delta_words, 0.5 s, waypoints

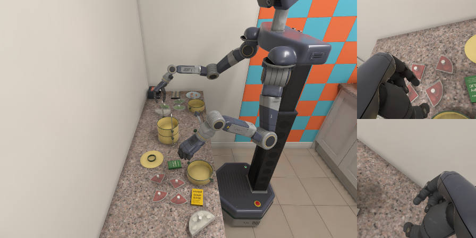R -152 688 1190, 8 96 -26, -98 2 -21, 19, tips 15 23 124, 15 71 126, 6 43 73, -10 41 65, -22 40 58. L 19 680 643, -8 98 17, 89 0 45, 19, tips 15 -23 124, 15 -71 125, 6 -43 75, -10 -40 66, -21 -39 60. Base. Camera 872, -2 58 81, 100 3 0

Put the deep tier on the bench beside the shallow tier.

R right 9 up 17 near 80 tipnear 12 ccw 10 tipright 3 open 1t500500500i500499500m500501501r500500501l501499501 L left 31 up 14 away 110 tipaway 8 cw 2 tipleft 4 open 1t499500500i500499500m500500500r500500500l500500500 B500500500
